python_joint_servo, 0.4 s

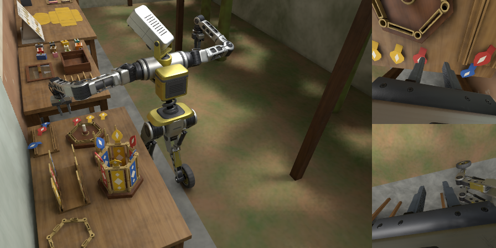R joints 58 83 -32 106 94 -116 -63, 345 -436 296, 0 0 -100, -100 9 0, 39. L joints 81 112 -97 98 93 -78 -27, 214 582 115, -4 -5 -100, 21 98 -6, 40. Torso joints 375. Base. Camera -1370 711 1233, 65 -42 -63, -50 -86 5
right.servo_j([1.015, 1.452, -0.567, 1.858, 1.643, -2.021, -1.091])
right.gripper.move(0.039)
left.servo_j([1.417, 1.951, -1.695, 1.712, 1.630, -1.353, -0.466])
left.gripper.move(0.040)
torso.move(0.375)
base.move(0.000, 0.000, 0.000)

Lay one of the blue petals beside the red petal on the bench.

right.servo_j([1.006, 1.453, -0.559, 1.859, 1.642, -2.019, -1.091])
left.servo_j([1.460, 2.011, -1.723, 1.719, 1.566, -1.299, -0.207])
left.gripper.move(0.045)
